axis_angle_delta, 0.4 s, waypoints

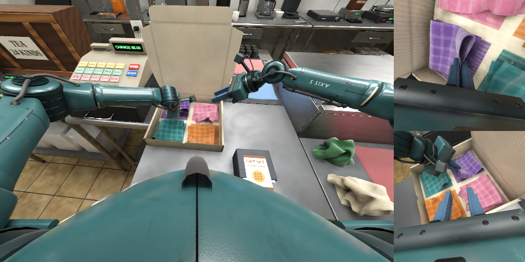R 536 -77 171, 28 73 -62, 94 -35 0, 30. L 594 99 37, 55 -1 -84, -84 2 -55, 3. Base. Head 0 52. Camera 104 0 499, 62 0 -79, 0 -100 0

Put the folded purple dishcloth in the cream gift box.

right position: 0.0 0.0 0.0
left position: 0.1 0.0 0.2; gripper: 1.8
base: 0.0 0.0 0.0
head: -0.2 -0.1
